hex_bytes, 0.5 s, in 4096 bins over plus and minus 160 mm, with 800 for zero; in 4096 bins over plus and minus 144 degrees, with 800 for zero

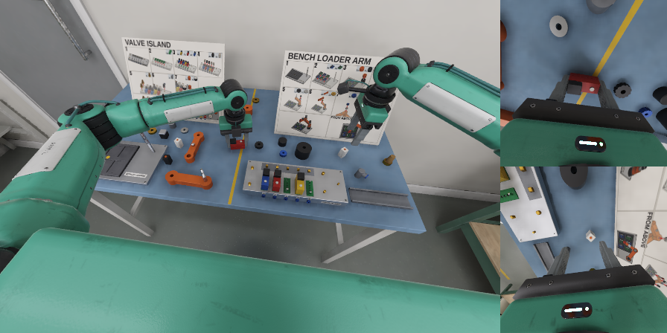R 335 417 434, -1 100 0, 14 0 99, 61. L -50 524 494, 0 100 0, 99 0 12, 56. Base. Camera 547, 0 81 59, 100 0 0

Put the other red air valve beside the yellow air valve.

8008008008008008007277DD8136EA8017FE80F97B800800800
